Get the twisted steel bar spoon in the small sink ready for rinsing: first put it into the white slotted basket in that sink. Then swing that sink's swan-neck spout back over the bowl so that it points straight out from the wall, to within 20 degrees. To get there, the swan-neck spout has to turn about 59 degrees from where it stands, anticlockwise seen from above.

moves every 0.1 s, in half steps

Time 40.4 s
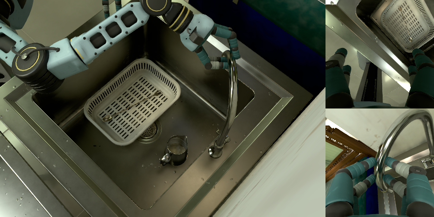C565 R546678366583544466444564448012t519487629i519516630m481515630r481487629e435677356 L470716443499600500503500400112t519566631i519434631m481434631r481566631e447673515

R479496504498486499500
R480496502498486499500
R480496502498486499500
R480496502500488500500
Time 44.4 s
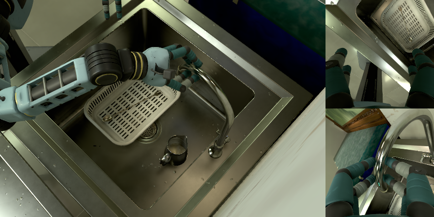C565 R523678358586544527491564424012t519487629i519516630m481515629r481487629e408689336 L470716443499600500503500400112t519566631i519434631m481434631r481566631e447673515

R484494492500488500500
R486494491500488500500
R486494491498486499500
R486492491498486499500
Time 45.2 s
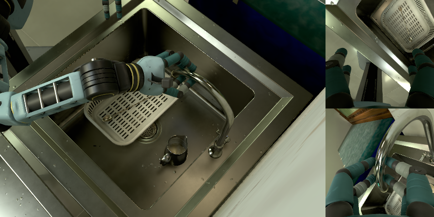C565 R520678354582544538501564423012t519487629i519516630m481515629r481487629e406689335 L470716443499600500503500400112t519566631i519434631m481434631r481566631e447673515

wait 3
Rt500506498i500482492m500484493r500516492
Rt500503499i500492497m500493497r500507497
Rt500499500i500501500m500501500r500499500
Rt500497500i500503500m500503500r500497500
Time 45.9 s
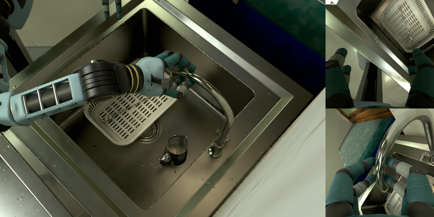C565 R519678354581544538501564423015t519486629i519517630m481516630r481486629e406689335 L470716443500600500503500400112t519566631i519434631m481434631r481566631e447673515

Rt500495500i500504500m500504500r500495500
Rt500486501i500512500m500513501r500486501
Rt500487502i500514501m500515501
Rt500489502i500511501m500512501r500489502
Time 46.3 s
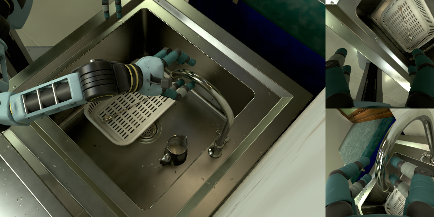C565 R519678354581544538501564423035t519475630i519526631m481526631r481476630e406689335 L470716443500600500503500400112t519566631i519434631m481434631r481566631e447673515

Ri500505500m500505500r500494501
Ri500501500
Rt500496500i500502500m500502500r500496500
R494496501r500496500
R491494498t500496500i500503500m500503500r500496500
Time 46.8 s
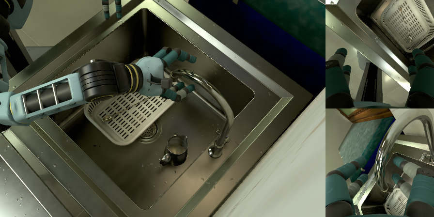C565 R519678354581544538501564423049t519468631i519532631m481532631r481468631e406689335 L470716443500600500503500400112t519566631i519434631m481434631r481566631e447673515

R482490493t500496500i500504500m500504500r500496500
R475486490r500496500
R463480488t500496500i500505500m500505500r500495500
R455476486t500497500
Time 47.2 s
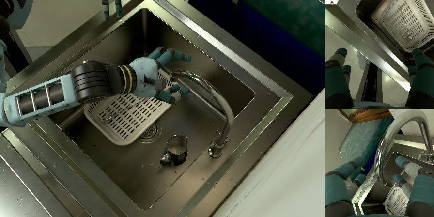C565 R515676352581544538501564423057t519464631i519536631m481536631r481464631e404690335 L470716443499600500503500400112t519566631i519434631m481434631r481566631e447673515

R447470485t500495500i500505500m500505500r500495500
R440468485t500497500i500503500
R433468487t500495500i500505500m500505500r500495500
R429468489t500497500
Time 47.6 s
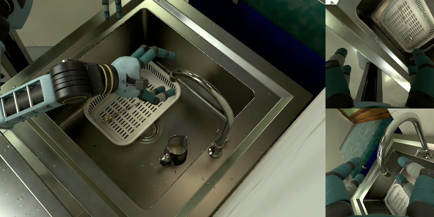C565 R506671350581544538501564423066t519459631i519541631m481541631r481459631e399691333 L470716443499600500503500400112t519566631i519434631m481434631r481566631e447673515

R428468490t500495500i500506500m500506500r500494500
R427466492t500497500i500503500m500503500r500496500
R427466495t500495500i500506500m500506500r500494500
R429464499i500503500m500503500r500497500
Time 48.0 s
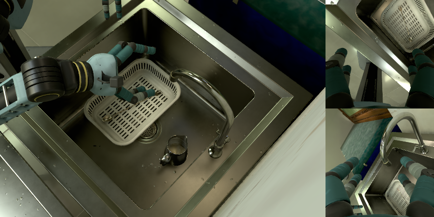C565 R495666348581544538501564423075t519454631i519546631m481546631r481454631e393693332 L470716443499600500503500400112t519566631i519434631m481434631r481566631e447673515

R433466502t500494500i500506500m500506500r500494500
R439470505t500497500i500503500m500503500r500497500
R447474505t500495500i500506500m500506500r500494500
R452478508i500504500m500504500r500496500
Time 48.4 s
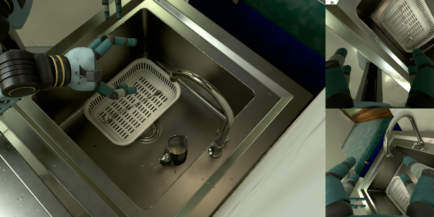C565 R486662349581544538501564423083t519450631i519550631m481550631r481450631e389694332 L470716443499600500503500400112t519566631i519434631m481434631r481566631e447673515

R462482508t500494500i500506500m500506500r500494500
R474486507t500496500
R485490506
hold
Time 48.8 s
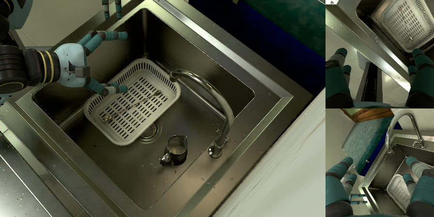C565 R482660350581544538501564423094t519445631i519555631m481555631r481445631e388694332 L470716443500600500503500400112t519566631i519434631m481434631r481566631e447673515

hold
hold
hold
hold
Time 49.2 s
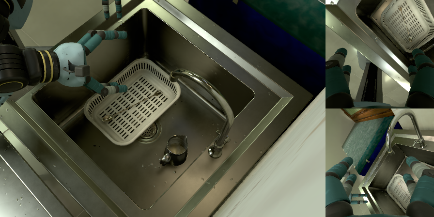C565 R482660350581544538501564423094t519445631i519555631m481555631r481445631e388694332 L470716443500600500503500400112t519566631i519434631m481434631r481566631e447673515

hold
hold
hold
hold
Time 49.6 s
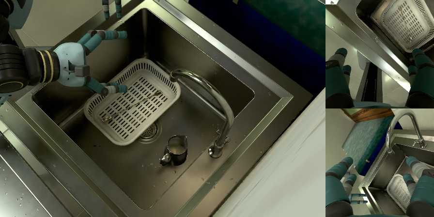C565 R482660350581544538501564423094t519445631i519555631m481555631r481445631e388694332 L470716443500600500503500400112t519566631i519434631m481434631r481566631e447673515

done
